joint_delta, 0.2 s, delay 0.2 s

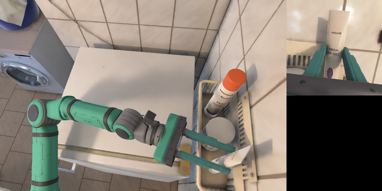R joints -17 107 62 110 -135 -8 -162, 351 -536 1577, -25 -95 18, -97 26 0, 41. Camera 268 -372 2056, 42 11 -90, 15 -99 -6

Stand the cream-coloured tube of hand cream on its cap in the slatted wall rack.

R492473529538517526514490
